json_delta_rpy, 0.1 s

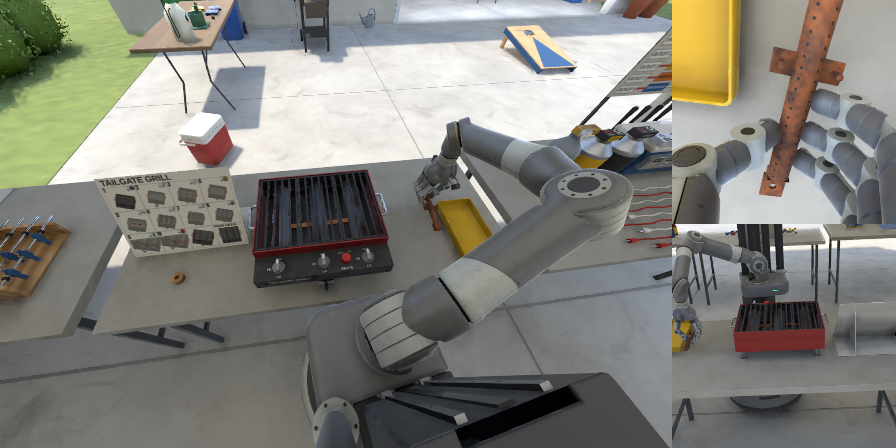R 518 -396 85, 1 0 -100, 5 100 0, 15, tips 0 -15 174, 30 29 177, 0 24 177, -30 19 178. Base. Head -15 55. Camera 10 138 774, 55 -15 -82, -26 -97 0

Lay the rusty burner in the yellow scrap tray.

{"arm": {"position": {"x": -15.3, "y": -13.3, "z": -0.3}, "rotation": {"roll": 0.1, "pitch": 0.0, "yaw": 0.5}, "grip": 0.00}}
